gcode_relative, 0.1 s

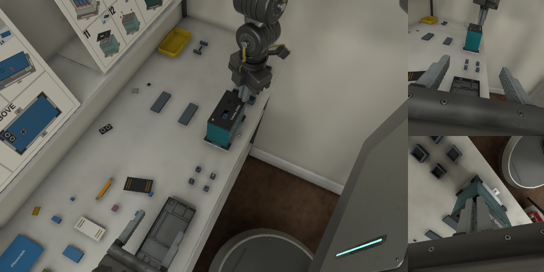R 414 -279 967, 0 0 -100, -93 36 0, 5. L 381 135 983, 12 -98 -14, -99 -12 0, 84. Base. Camera 239 205 1585, 27 -43 -86, -83 -56 2

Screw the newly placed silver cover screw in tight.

T1 G91 G1 X0.0 Y0.0 Z0.0 A0.0 B0.1 C-3.4 S5.2
